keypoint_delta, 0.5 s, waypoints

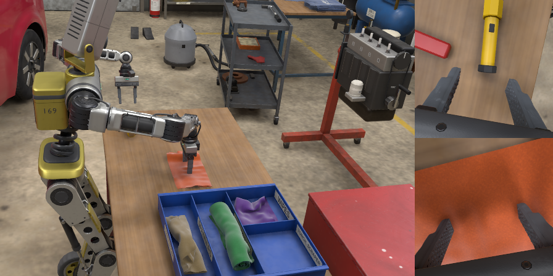R -3 1111 1737, 0 100 0, -25 0 97, 84. L -311 1013 2120, 9 93 -36, -97 1 -23, 60. Base. Camera 1130, 4 49 87, 100 -7 0

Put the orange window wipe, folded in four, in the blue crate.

R500508500498500507502500493 L499499498501501502501500502 B499500500
